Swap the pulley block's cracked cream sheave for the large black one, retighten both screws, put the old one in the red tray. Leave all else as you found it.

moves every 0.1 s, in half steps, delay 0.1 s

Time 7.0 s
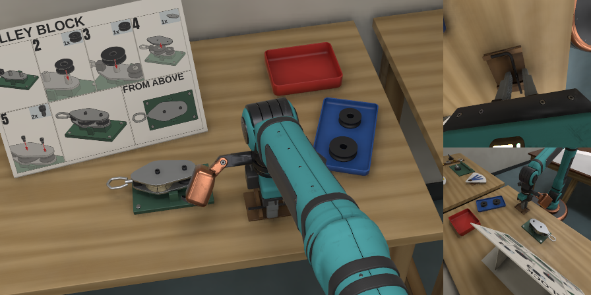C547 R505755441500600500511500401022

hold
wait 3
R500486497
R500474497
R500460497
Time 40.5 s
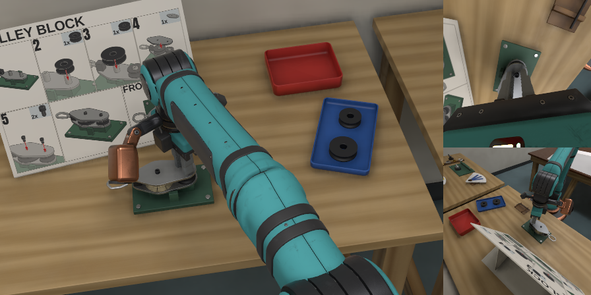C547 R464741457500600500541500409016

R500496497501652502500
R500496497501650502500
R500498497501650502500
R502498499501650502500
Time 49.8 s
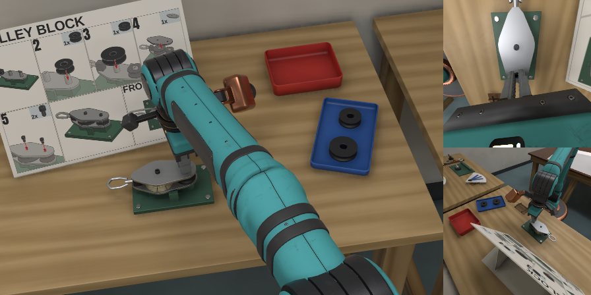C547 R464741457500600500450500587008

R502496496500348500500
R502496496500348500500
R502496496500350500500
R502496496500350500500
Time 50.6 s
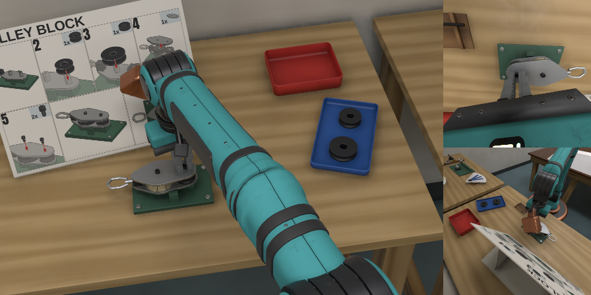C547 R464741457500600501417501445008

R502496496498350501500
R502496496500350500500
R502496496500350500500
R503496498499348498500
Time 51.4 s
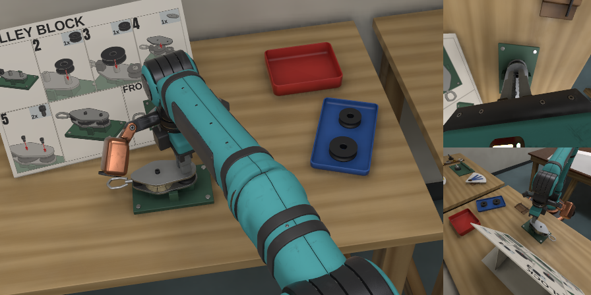C547 R464741457499600501561501420008

R503496498500350497500
R503496498500348497500
R503496498502368499500
R503496498502412499500
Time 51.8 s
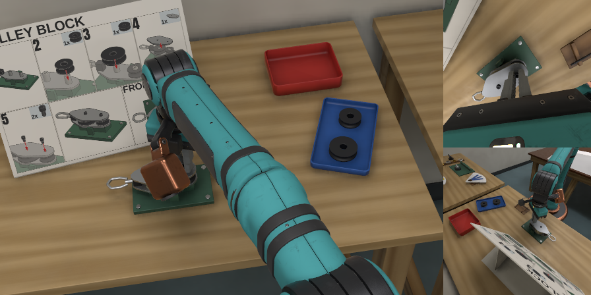C547 R464741457499600500599501489008

hold
hold
hold
hold
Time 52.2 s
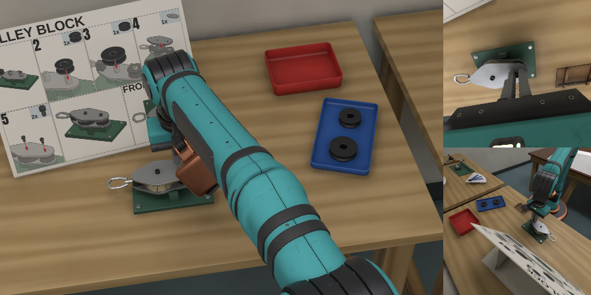C547 R464741457499600500598501517008

hold
R503496498499544498514
R503496498499590498508
R500496497500628500500
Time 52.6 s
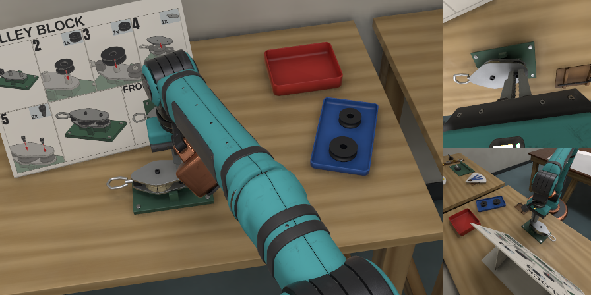C547 R464741457500600500600500509022

R499498498500642500500
R500498497500646500500
R502498499500648500500
R502498499501650502500
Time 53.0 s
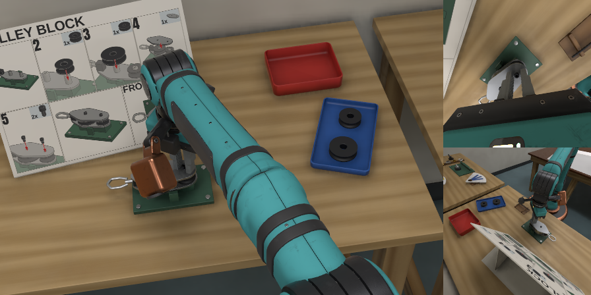C547 R464741457500600500579500439016

R500496497501650502500
R500496497501648502500
R502496496501648502500
R502498499501648502500
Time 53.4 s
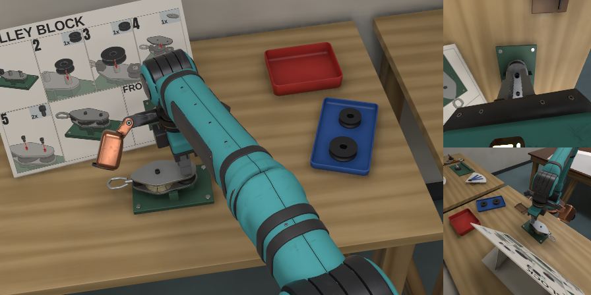C547 R464741457500600500510500401016

R502498499501648502500
R500498497501648502500
R500496497500648500500
R500496497500650500500
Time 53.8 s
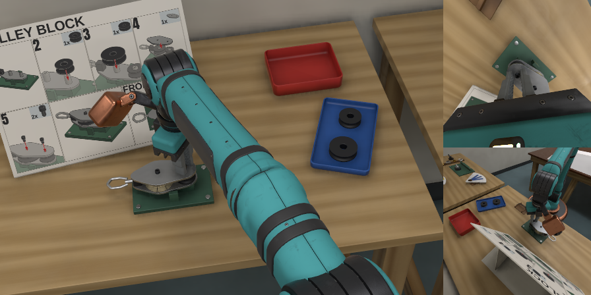C547 R464741457500600500436500423016

R500496497500650500500
R502498499502648499500
R502498496502648499500
R502498496502648499500
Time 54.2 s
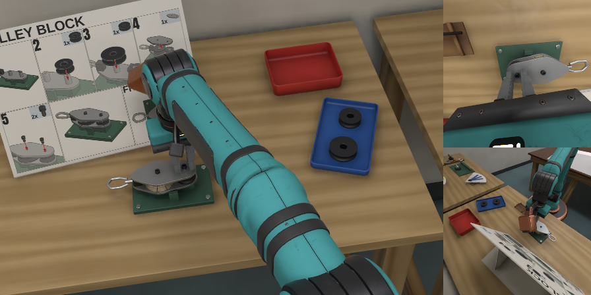C547 R464741457499600500400499493016

R500498497500648500500
R502496499500648500500
R502496499500648500500
R502496499499650498500
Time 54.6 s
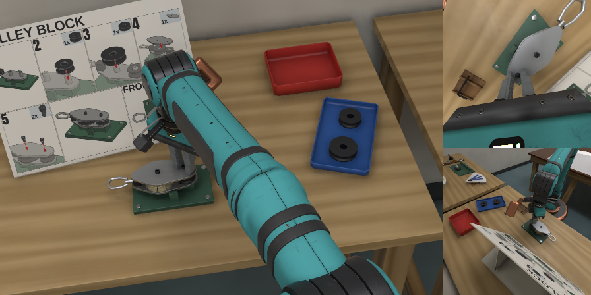C547 R464741457499600500425499567016

R500498497499650498500
R500498497499646498500
R500498497500612500500
R500496497500566500484
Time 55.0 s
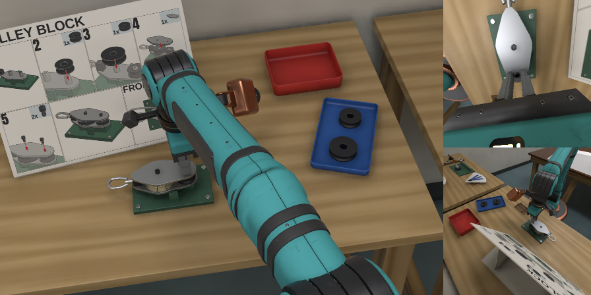C547 R464741457500600500496500600016

R502496499500494500500
R502496499500430500500
R502496496500384500500
R502496496500362500500
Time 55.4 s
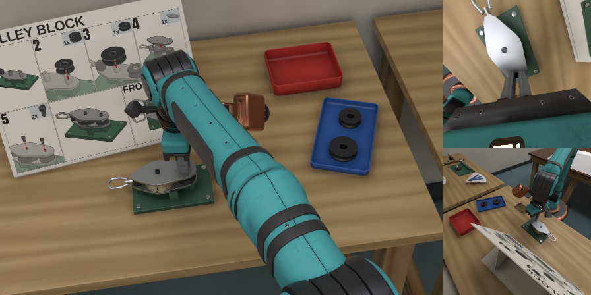C547 R464741457500600500494500600008

R502496496500354500500
R502496496500352500500
R502496496500350500500
R502496496500350500500
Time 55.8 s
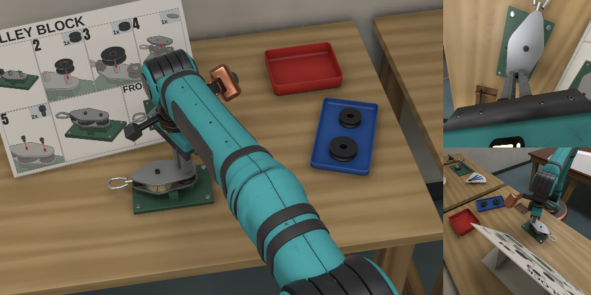C547 R464741457500600500426500567008

R502496496500350500500
R502496496501352502500
R502496496501352502500
R502496496500352500500
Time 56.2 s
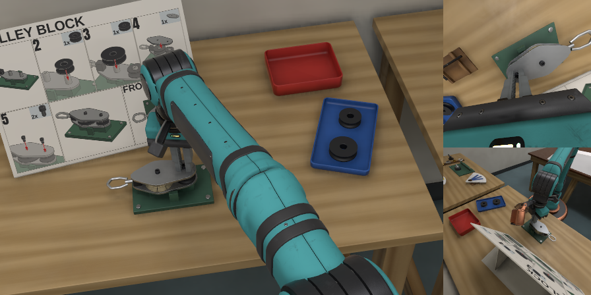C547 R464741457500600500400500493008

R502496496500350500500
R502496496500350500500
R502496496498350501500
R502496496499352498500
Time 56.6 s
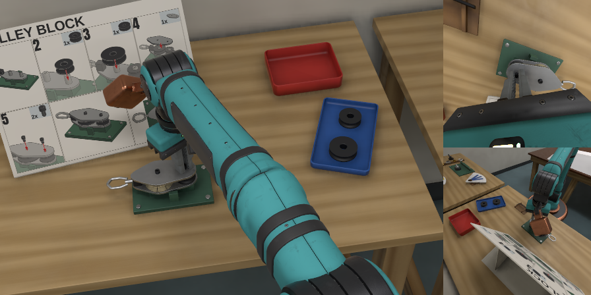C547 R464741457500600501436501423008

R502496496499352498500
R503496498499352498500
R503496498499352498500
R503496498497352500500
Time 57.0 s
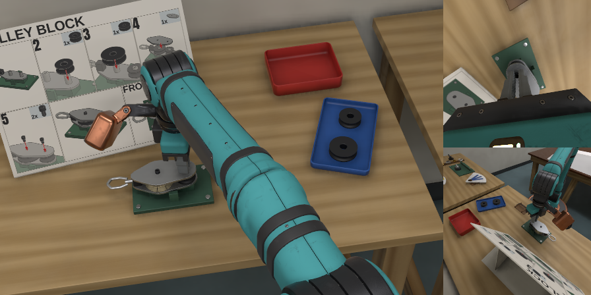C547 R464741457500600501510501401008

R503496498499352498500
R502496496499350498500
R500496497500350500500
R500494497500350500500
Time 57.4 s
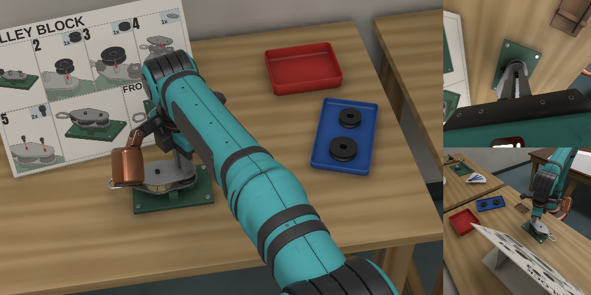C547 R464741457500600500579501438008

R502494499499352498500
R502494499500380497500
R502496499502424499500
R500496497502464499500
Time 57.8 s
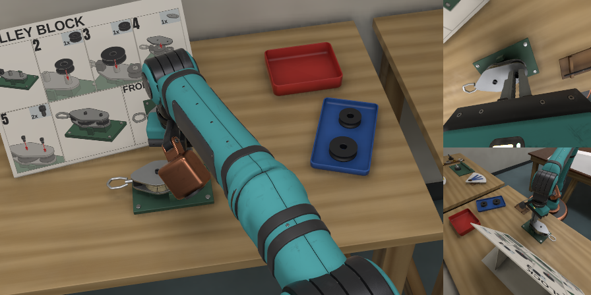C547 R464741457500600500600500508008

hold
R500496497500496500500
hold
hold
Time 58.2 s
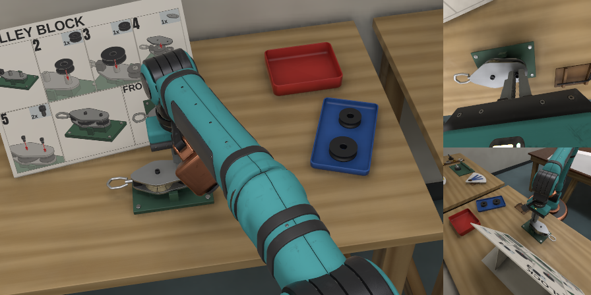C547 R464741457500600500598500518008

hold
R503500498
hold
hold
R500498497500500500514
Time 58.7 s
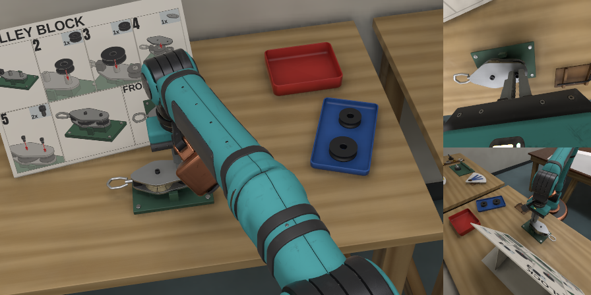C547 R464741457500600500598500518008

R500498497500500500508
hold
hold
R502496499500508500500
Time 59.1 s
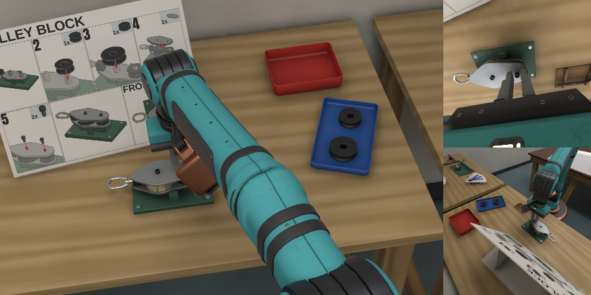C547 R464741457500600500598500518016

R502492499500546500500
R502486499500590500500
R500482497500626500500
R502480496500644500500
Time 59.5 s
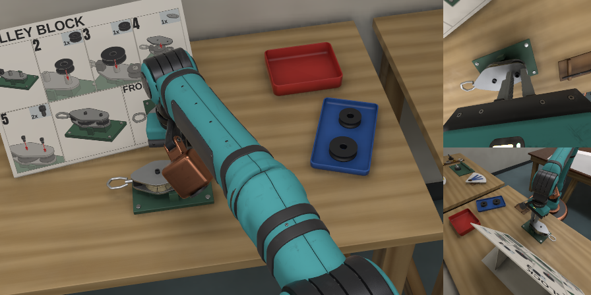C547 R464740457500600500598500482016

R502478496500650500500
R500480497501652502500
R495484496501650502500
R489490496501648502500
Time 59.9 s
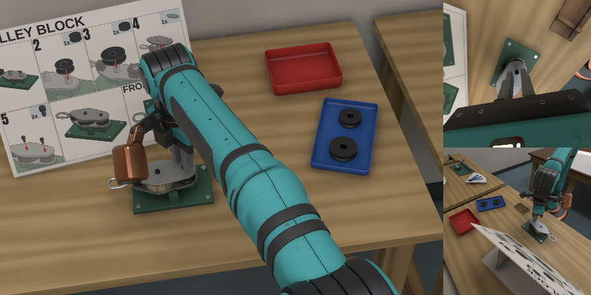C547 R464737457500600500555500416016

R484494495501646502500
R482496496501646502500
R479496496501646502500
R479496496501644502500
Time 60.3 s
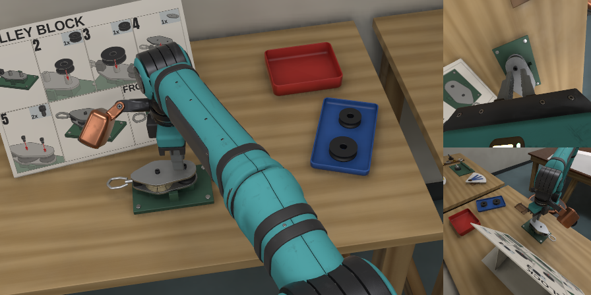C547 R461737457500600500479500402016

R478498494500644500500
R478498494500644500500
R479498493500646500500
R481498495500646500500
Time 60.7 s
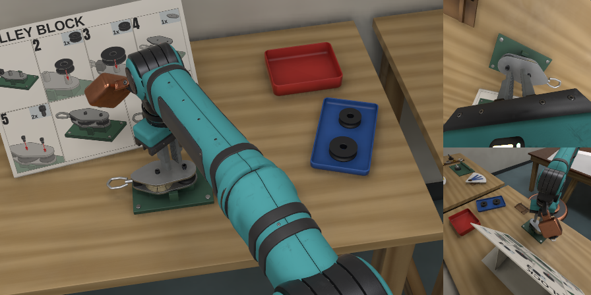C547 R458737457500600499416500445016

R481496495503646500500
R479498496502644499500
R479496496502644499500
R479498496500644500500
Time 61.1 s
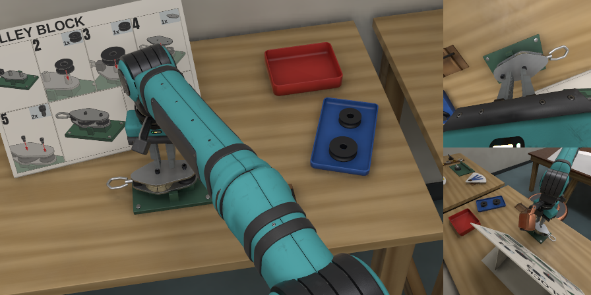C547 R454737456500600500402500520016

R481498495500646500500
R484500495500648500500
R486502495500650500500
R493506498500652500500
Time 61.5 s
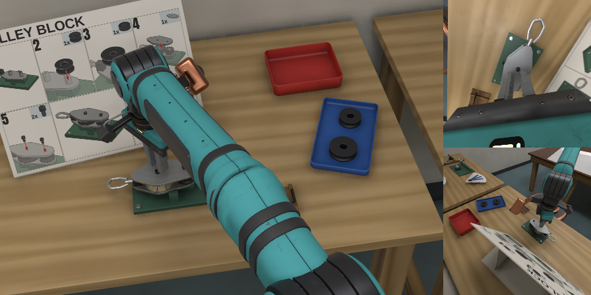C547 R451737456500600500446500584016

R498510497500652500500
R500512497500652500500
R500512497500652500500
R500512497498652501500
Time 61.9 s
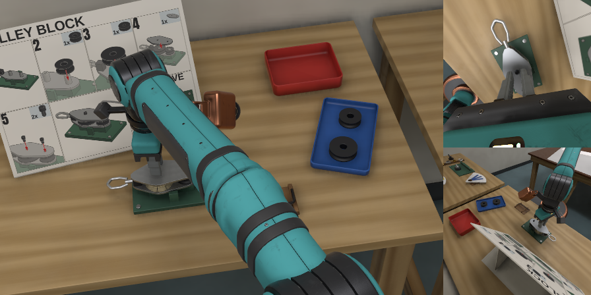C547 R451739456500600501525499597016

R502510499498636501500
R502506499498594501500
R502502499
hold
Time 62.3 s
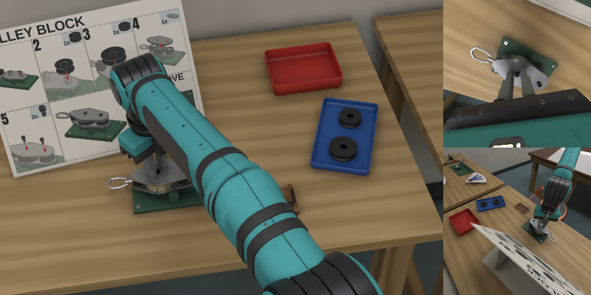C547 R451741456500600501575500566016

hold
hold
R500496497500500500500
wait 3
R503498498
hold
hold
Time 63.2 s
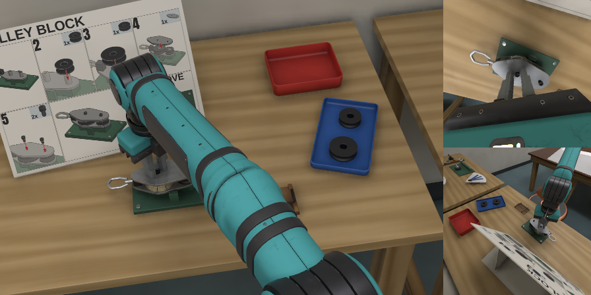C547 R451741456500600500576500565016

R500498497500456500484
R500498497500410500500
R500498497500372500500
R502498499500356500500
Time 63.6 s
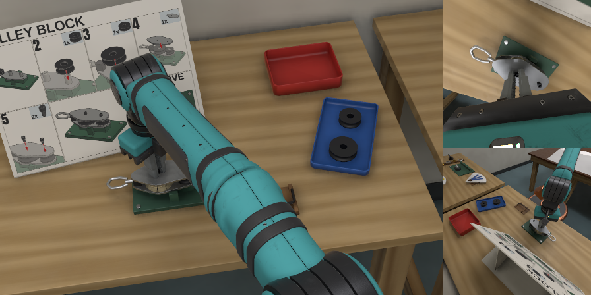C547 R451741456500600500557500582008

R502498499502350499500
R502498499502348499500
R502498499503348500500
R502498496503350500500
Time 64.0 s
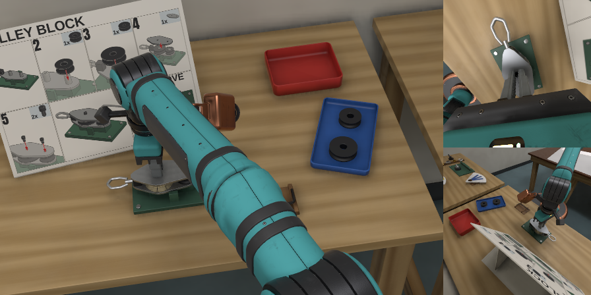C547 R451741456500600499481501598008

R502498496501350502500
R502498496501350502500
R502498496500348500500
R502498496500348500500
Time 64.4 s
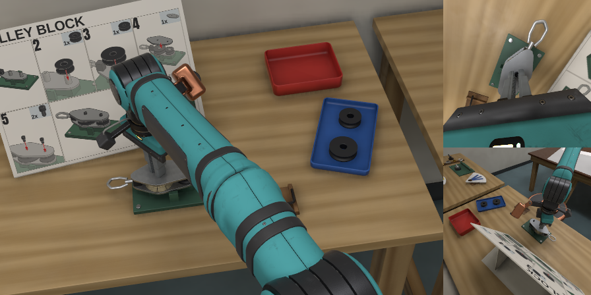C547 R451741456500600500416500554008

R502498496500348500500
R502498496500348500500
R502498496500350500500
R502498496498350501500
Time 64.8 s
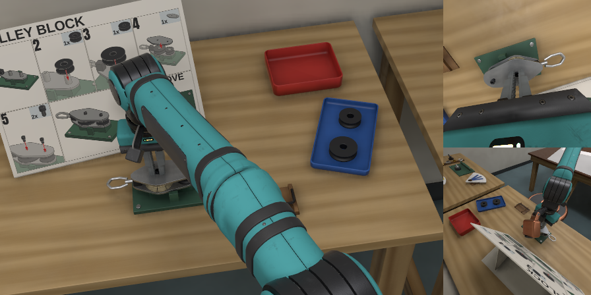C547 R451741456500600500403501475008

R502498496498350501500
R502498496498348501500
R503498498500348500500
R503498498499348498500
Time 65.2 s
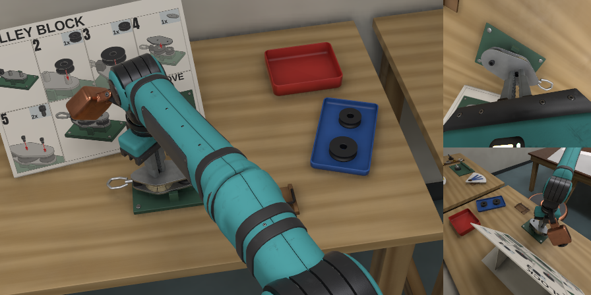C547 R451741456500600501452501412008

R503498498499350498500
R503498498499350498500
R503498498499350498500
R503498498499348498500
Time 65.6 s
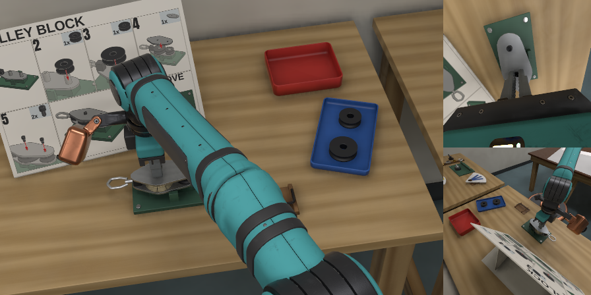C547 R451741456500600501530501405008

R503498498499348498500
R503498498499348498500
R503498498500350497500
R503498498500350497500
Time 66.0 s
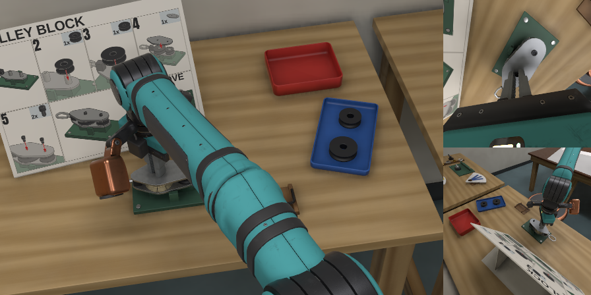C547 R451741456499600500590501457008

R503498498502370499500
R503498498502412499500
R503498498502474499515
R503498498500546497508
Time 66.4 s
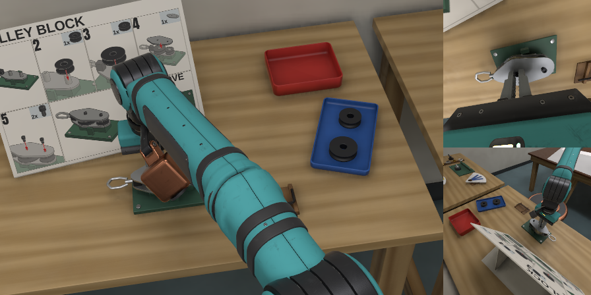C547 R451741456499600500598501520012

R502496499499602498500
R500496497500634500500
R500496497500646500500
R500496497501650502500
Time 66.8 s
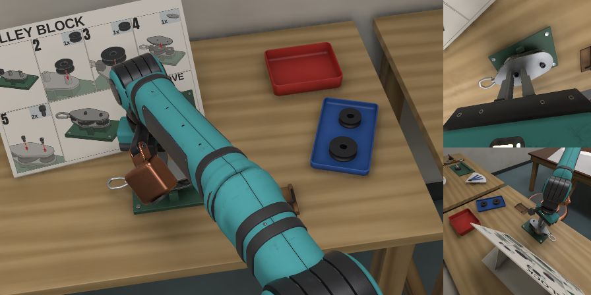C547 R451741456500600500596500472016

R500496497501652502500
R502498499501652502500
R502498499501652502500
R502498499501650502500
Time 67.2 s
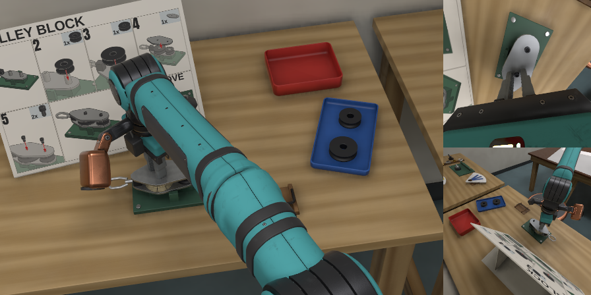C547 R451741456500600500545500411016

R500496497501650502500
R500496497501650502500
R502496496501652502500
R502498496500652500500
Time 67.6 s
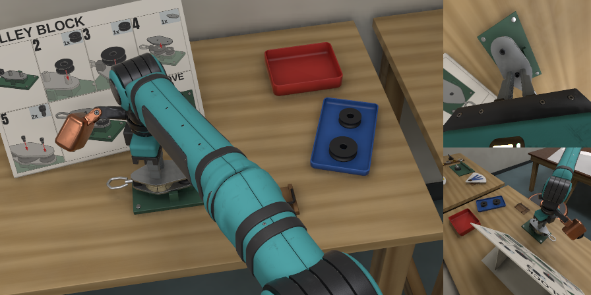C547 R451741456500600500467500406016

R503498498500652500500
R502498499500650500500
R502498499502650499500
R500496497502650499500
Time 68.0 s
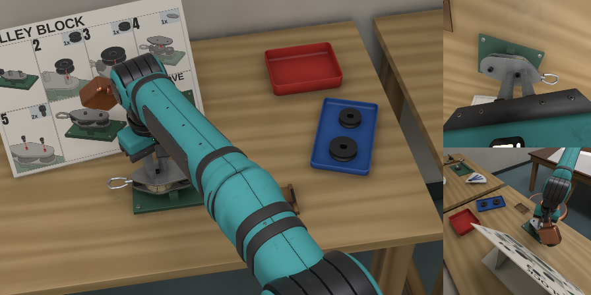C547 R451741456500600499408499460016

R500496497502652499500
R500496497502652499500
R500498497502652499500
R500498497500650500500
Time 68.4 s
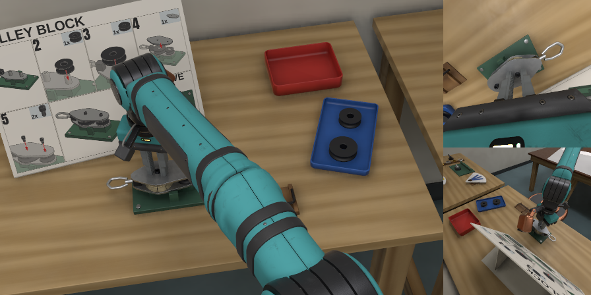C547 R451741456500600500408500539016

R500498497500650500500
R502496499500650500500
R502496499500652500500
R502496499500652500500
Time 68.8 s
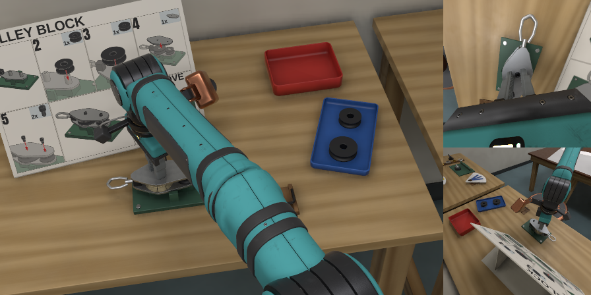C547 R451741456500600500465500594016

R500496497500644500500
R500498497499606498500
R500498497499554498484
R502498499499480498500
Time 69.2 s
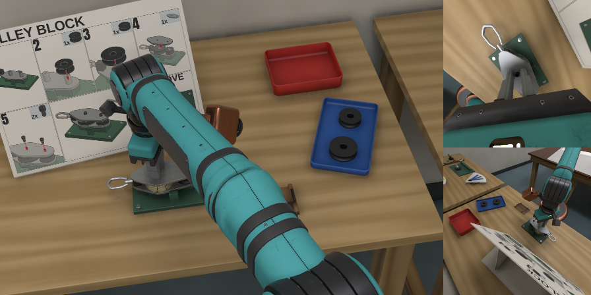C547 R451741456500600501535499594016

R502496499500418500500
R502496499500376500500
R500496497500356500500
R502496496500350500500
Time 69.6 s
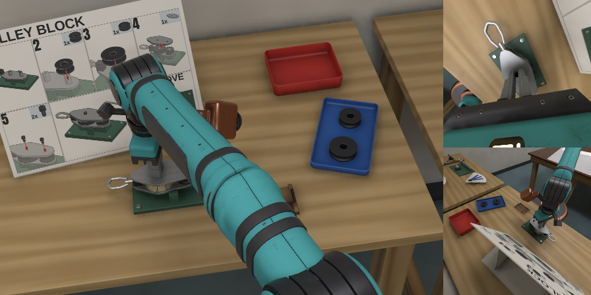C547 R451741456500600500497500600008

R502496496500348500500
R502496496500350500500
R502496496501350502500
R502496496501350502500
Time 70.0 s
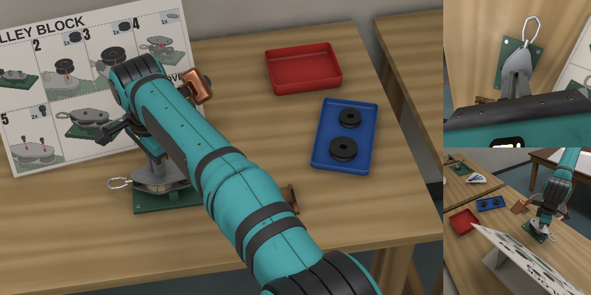C547 R451741456500600500425500567008

R502496496500348500500
R502496496500348500500
R502496496500348500500
R502496496498350501500
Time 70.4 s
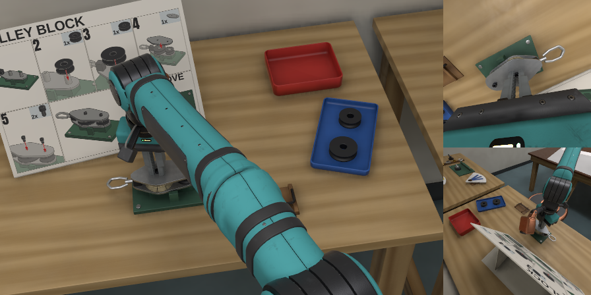C547 R451741456500600501400500491008

R502496496498350501500
R502496496498350501500
R502496496500348500500
R503496498500348500500
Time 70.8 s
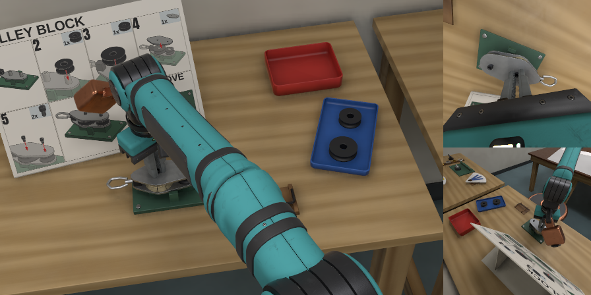C547 R451741456500600501438500422008

R503496498499348498500
R503496498499350498500
R503496498499350498500
R503496498499350498500
